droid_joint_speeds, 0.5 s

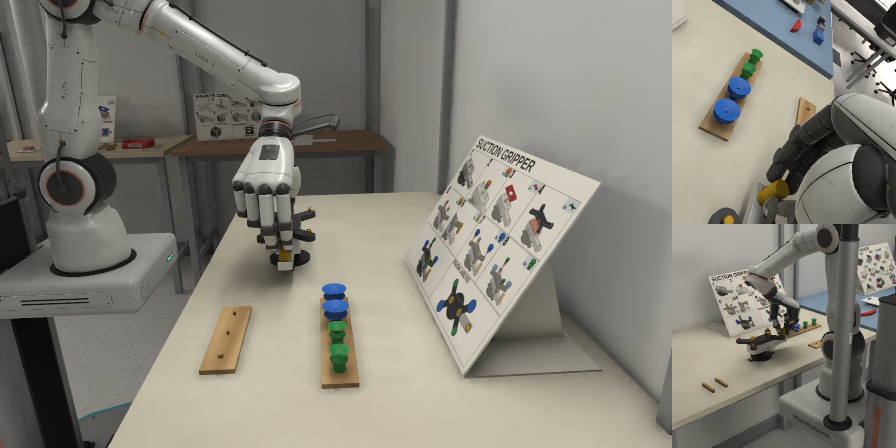R joints -2 3 120 -63 82 96, 483 -122 942, 1 0 -100, -16 -99 0, 13, tips 20 48 176, 33 84 177, 9 82 176, -14 57 91, -31 56 82. Torso joints 455. Base. Camera 559 -977 1253, 3 95 -31, 100 -4 -2

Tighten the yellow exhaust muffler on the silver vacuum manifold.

[0.29, 0.60, -0.79, 0.28, 1.20, 0.78, 1.00, 0.005, 0.015, -0.006, -0.002, -0.010, -0.003, 0.000, -0.010, -0.003, 0.000, 0.002, -0.012, 0.001, 0.003, -0.010, 0.000, 0.000, 0.000, 0.000]
